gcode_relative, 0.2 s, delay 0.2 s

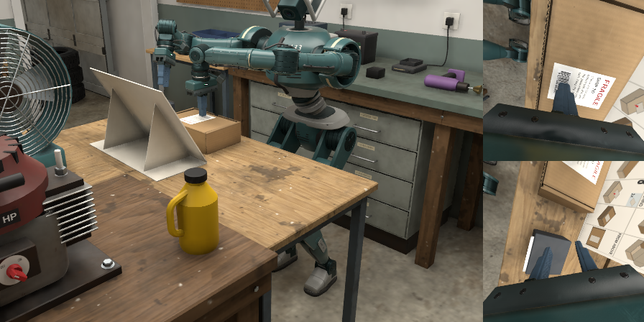R 483 -280 162, 33 22 -92, 77 51 39, 45. L 472 -71 89, 0 0 -100, 100 2 0, 0. Base. Camera 1565 1236 637, -64 -65 -40, -71 70 -1

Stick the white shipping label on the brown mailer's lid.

T2 G91 G1 X-0.2 Y1.1 Z13.0 A0.0 B0.0 C0.0 S0.2
